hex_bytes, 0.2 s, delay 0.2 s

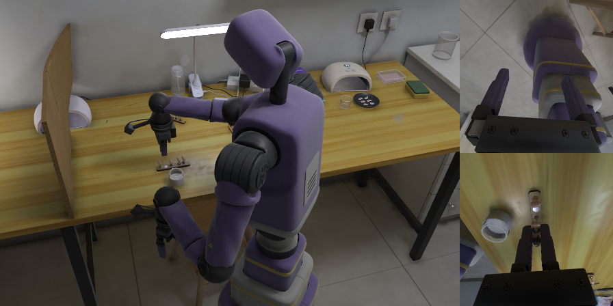R -184 918 1099, 0 100 0, -32 0 95, 10. L -135 998 792, 0 100 0, 48 0 88, 68. Camera 995, 2 64 77, 100 -3 0

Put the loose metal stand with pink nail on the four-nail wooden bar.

7F07F98D6800800800DD2800800800800800800000
